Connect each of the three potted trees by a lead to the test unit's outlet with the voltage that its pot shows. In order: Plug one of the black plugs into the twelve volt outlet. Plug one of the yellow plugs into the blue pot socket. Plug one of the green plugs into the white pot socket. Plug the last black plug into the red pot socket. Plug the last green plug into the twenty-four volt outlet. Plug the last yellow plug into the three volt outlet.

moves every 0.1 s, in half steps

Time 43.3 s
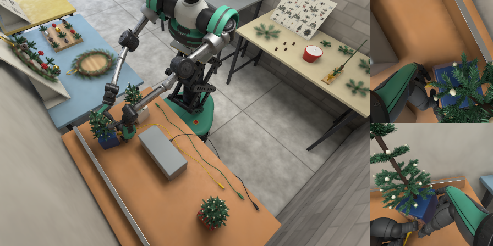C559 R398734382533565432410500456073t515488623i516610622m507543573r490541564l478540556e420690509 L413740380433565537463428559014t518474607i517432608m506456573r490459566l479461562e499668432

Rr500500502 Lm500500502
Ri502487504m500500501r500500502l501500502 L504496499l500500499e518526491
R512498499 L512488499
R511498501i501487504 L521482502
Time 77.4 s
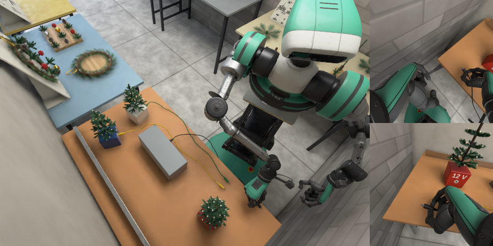C559 R584738287522589461412501452001t518534606i518556608m507545563r490542556l478542551e535676375 L626721297433568530484447583017t517475607i517431608m507456575r490460566l479460559e711699364

R469490509505532488500 L459538485487506513500t497516512i498483513
R467488508505532488500 L446540480481508515500t499515516i499484516
R465488507503532489500t501509496i502491495r500501500 L431536478477514514500t502518512i500484511
R462486505501534487500t501508496i502492495 L419526478475518514500t501517506i500485504
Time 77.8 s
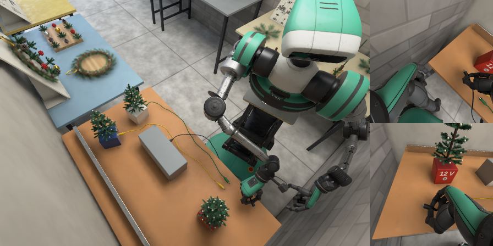C559 R576736289520589458403511478001t518534606i519556608m507545563r490542556l478542551e534676376 L614730293428564527496458591051t515497623i515406624m507456575r490460566l479460559e706703363

R462486503501534487500 L414516477475520514500t501514501i500488499
R462488503503534487500e496492499 L412508478476522512500t499508499
R464492503501532487500e495486497 L412502476476522512500t499504499
R464494503500532490500e494492499 L411498474478524511500
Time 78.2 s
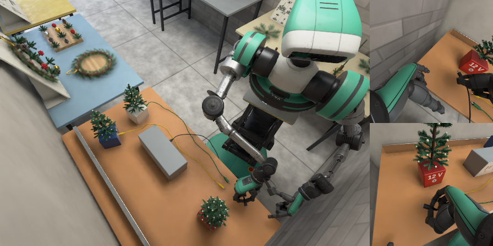C559 R567733289518587454402521503001t518534606i520556608m507545563r490543556l478542551e532675377 L595732287427562527515475596071t516511623i515395624m507456575r490460566l479460559e698708354

R466496506500534490500 L411496470480526511500
R471498507499534488500 L409498464480528511500
R473502507497532488500 L410500460482528511500
R473506509495532489500 L412504458486528512500
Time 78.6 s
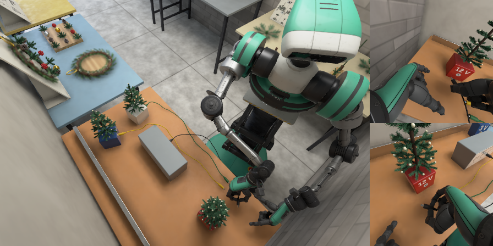C559 R561733290513585450408530527001t518534606i520556608m507545563r490543556l478542551e531676377 L575732279429561534536491593072t515512623i515394623m507456575r490460566l479460559e685710339

R478508510495534489500 L411508456488530511500
R482512511496534491500e500502502 L413510453490532509500
R484514512496532491500e498496500 L415512453494532508500
R486514512494532491500e499502504 L419514454498532507500
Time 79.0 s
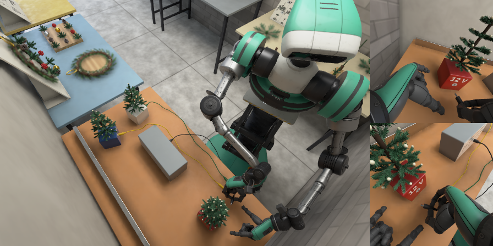C559 R556735292506583444421538547001t518534606i520556608m507545563r490543556l478542551e531677378 L557735269435559547558500581072t515512623i515394623m507456575r490460566l479460559e664707325

R489518513494532491500 L429514464499530504500
R490518511494530491500 L440512473500526502500
R492516508494526493500 L453508491502520501500
R493512504495524495500 L463502509502512500500
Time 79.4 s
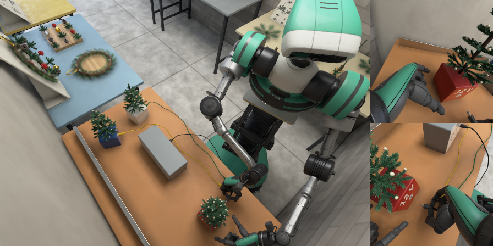C559 R553739294498580440436545562001t518534606i520556608m507545563r490543556l478542551e532680379 L544738264444557560573500568072t515512623i515394623m507456575r490460566l479460559e639696316

R491508498495518495500 L470502522500506498500
R485504489497510497500 L474502527
R480500484 L479502524
R482498484500502500500 L482500519
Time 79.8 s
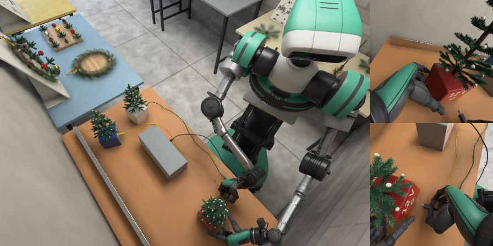C559 R550740292494579439443548567001t518534606i520556608m507545563r490543556l478542551e533680379 L538738269446557562575500566072t515512623i515394623m507456575r490460566l479460559e636695317

R487498491 L488498511
hold
R500498500
hold
R500500500
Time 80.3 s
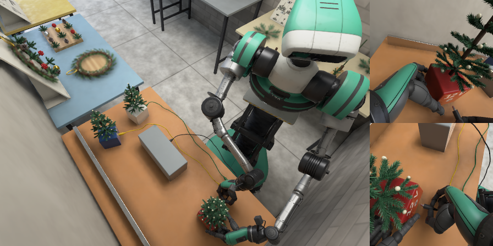C559 R548740291494579438443548567001t518534606i520556608m507545563r490543556l478542551e533680378 L537738270446557562575500566072t515512623i515394623m507456575r490460566l479460559e636696318

hold
hold
Rt502508497
hold
Lt501500500
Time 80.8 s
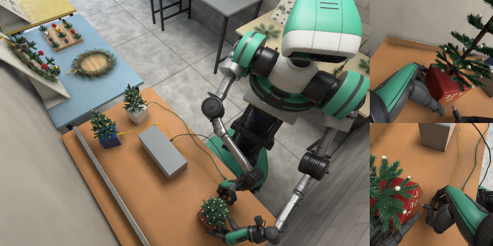C559 R548740291494579438443548567001t519534606i520556608m507545563r490543556l478542551e533680378 L537738270446557562575500566072t515513623i515394623m507456575r490460566l479460559e636696318

hold
Lt501499500
hold
Lt501498501
hold
Lt501497501
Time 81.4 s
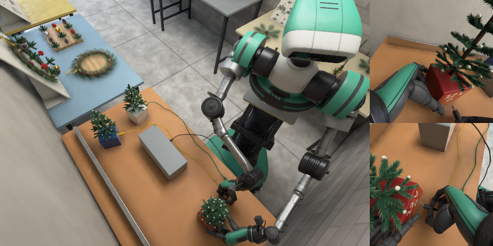C559 R548740291494579438443548567001t519534606i520556608m507545563r490543556l478542551e533680378 L537738270446557562575500566072t515513623i515394623m507456575r490460566l479460559e636696318

hold
hold
Lt500498500i500502501
R496502499 Lt499491501i500511502
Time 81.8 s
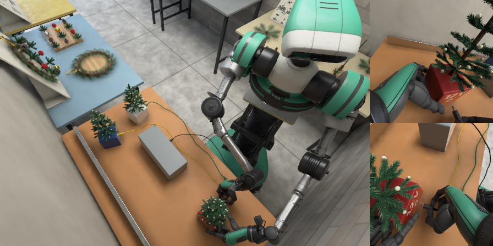C559 R548740291494579438443548567001t519534606i520556608m507545563r490543556l478542551e533680378 L537738270446557562575500566070t516510623i515394624m507456575r490460566l479460559e636696318

R493504496 Lt499491501
R495504497 Lt499494501i500503501
Lt500486502i500512503m500501498r500500499
R500500500 Lt501473502i501526503m500500497r500500497l500500498
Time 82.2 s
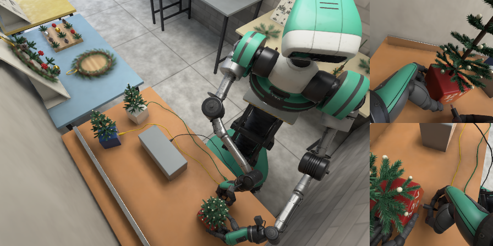C559 R547741290494579438443548567001t519534606i520556608m507545563r490543556l478542551e534680378 L537738270446557562575500566061t515504624i514399625m507456574r490460565l479460559e636696318

Lt502463500i502540502m500500497
Lm500500497r500500497l501500497
Lt501463499i502535501m500500497r500500497
Lt501464499m500500497l501499498
Lm500500497r500500497l500500498
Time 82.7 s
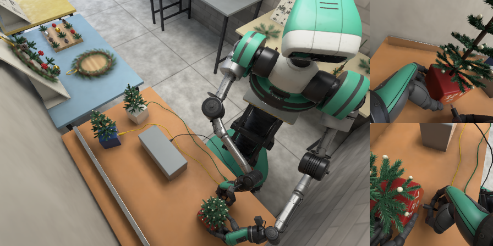C559 R547741290494579438443548567001t519534606i520556608m507545563r490543556l478542551e534680378 L537738270446557562575500566059t515503624i515403625m507456569r490460561l479460556e636696318

R500498500500502498500
R500496498501502498500 Lm500500497r500499497l500500498
R499494496503502497500
R495496495503502497500 Lm500500497r500499498l500499498
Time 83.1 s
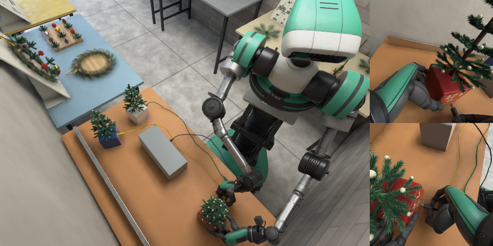C559 R547741289494579439445548568001t519534606i520556608m507545563r490543556l478542551e534679377 L537738270446557562575500566059t515503624i515403626m507456566r490459558l479460553e636696318

R493498496
R493498496 Lm500499498r500499498l500499498
R493498496
R493498496
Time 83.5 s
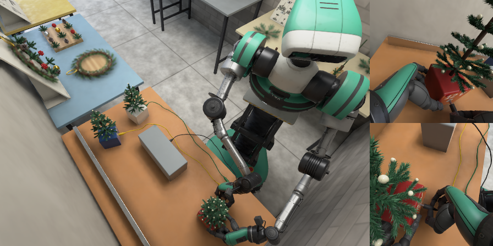C559 R545741288495580440445548569001t519534606i520556608m507545563r490543556l478542551e535679377 L537738270446557562575500566059t515503624i515403626m507455563r490458556l478459551e636696318

R492496494 Lm500500499r499498499
R490496492t503509496i501491495
R490496492t503511495i501490494
R487496491t503512494i502488493
